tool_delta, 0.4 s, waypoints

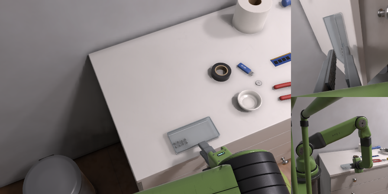R 110 743 292, -31 53 79, 19 85 -49, 16. Camera 781, -5 85 52, 100 6 0

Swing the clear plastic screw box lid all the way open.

R501505527500500500500
